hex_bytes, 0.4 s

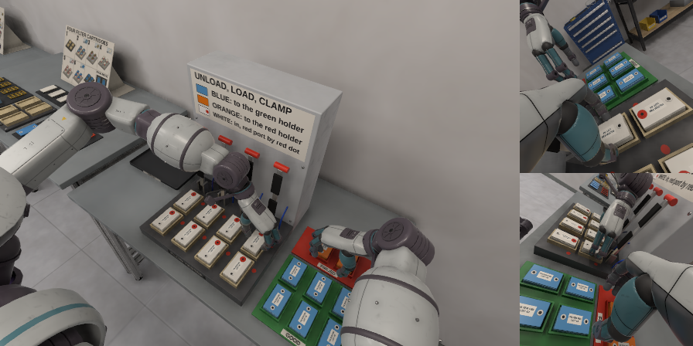R 233 699 362, 0 100 0, -66 0 75, 63, tips 21 16 153, 30 99 155, 5 100 155. L 34 752 458, -1 100 1, -84 -1 55, 46, tips 20 -23 153, 30 -89 155, 5 -90 155. Base. Camera 795, 4 70 71, 100 -6 0

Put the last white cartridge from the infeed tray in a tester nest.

8008008008008008007988008008008008008008008008008037FD8458147FF7F29747FE85C7F78017BA8027FF7D8800800800800
